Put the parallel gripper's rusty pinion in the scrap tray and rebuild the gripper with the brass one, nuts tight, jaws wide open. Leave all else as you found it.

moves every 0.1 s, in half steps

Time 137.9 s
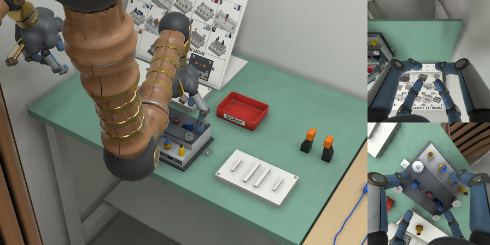C541 R496755546500600499417500556135t500422679i577500679m500577679r423500679e474692445 L417720570526588538406533488050t500535679i535500679m500465679r466500679e346678455

hold
R500502498t500501500i498500500m500498500r501500500
R500506498t500507500i493500500m500493500r507500500
Rt500511500i488500500m500488500r511500500
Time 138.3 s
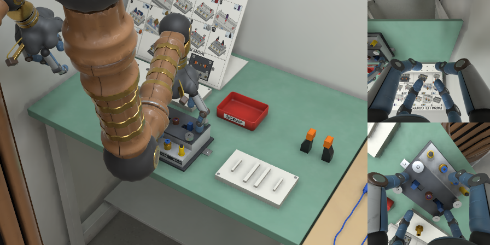C541 R496755546500600500417500556127t500426679i573500679m500573679r426500679e474692445 L417720570526588538406533488050t500535679i535500679m500465679r466500679e346678455

Rt500511500i488500500m500488500r512500500
Rt500511500i488500500m500488500r512500500
Rt500512500i488500500m500488500r512500500
Rt500512500i488500500m500488500r512500500
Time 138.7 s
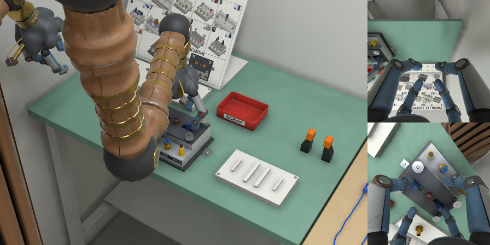C541 R496755546500600500417500556098t500441679i558500679m500559679r441500679e474692445 L417720570526588538406533488050t500535679i535500679m500465679r466500679e346678455

Ri488500500m500498500r513500500
Rt500501499i499500499m500498499r502500499
Rt500502498i497500498m500495498r503500498
Rt500508498i491500498m500487498r508500498
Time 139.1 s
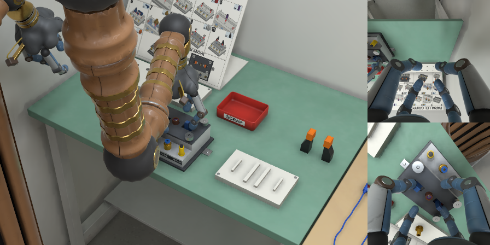C541 R496755546500600500417500556088t500446678i552500678m500554678r448500678e474692445 L417720570526588538406533488050t500535679i535500679m500465679r466500679e346678455

Rm500488498r509500498
Ri493500499
Rt500505499i496500499m500494499r505500499
Rt500504500i496500500m500495500r504500500
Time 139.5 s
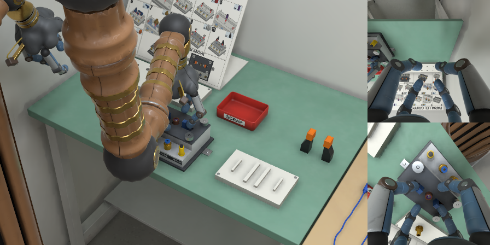C541 R496755546500600500417500556069t500455677i542500676m500544677r457500676e474692445 L417720570526588538406533488050t500535679i535500679m500465679r466500679e346678455

Rt500504500i497500500r504500500
Rt500503500i497500500m500496499r503500500
Rt500496502i507500502m500505502r494500502
Rt500495502m500507502
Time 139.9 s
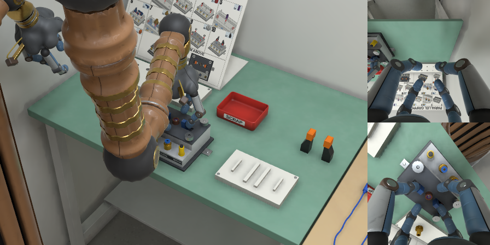C541 R496755546500600500417500556067t500456678i541500677m500543677r459500677e474692445 L417720570526588538406533488050t500535679i535500679m500465679r466500679e346678455

Rt500495502m500507502
Rt500497500i504500501r496500501
Rt500497500i504500501m500503500r495500501
R498496498
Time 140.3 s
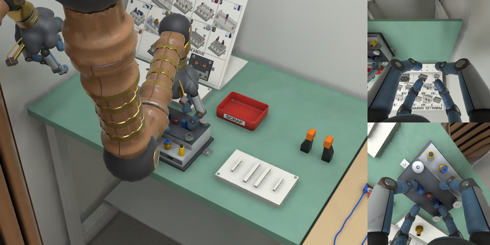C541 R496755546500600500417500556081t500450679i549500679m500550679r451500679e474692445 L417720570526588538406533488050t500535679i535500679m500465679r466500679e346678455

R498488498t500499500i502500500
R498478498r499500500
R500470498
R500470498
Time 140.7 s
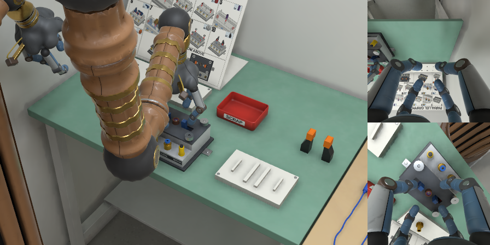C541 R495751546500600500417500556082t500449679i550500679m500551679r449500679e474692445 L417720570526588538406533488050t500535679i535500679m500465679r466500679e346678455

R500480498
hold
hold
hold
R501498494500504500500t500504500i497500500m500497500r504500500
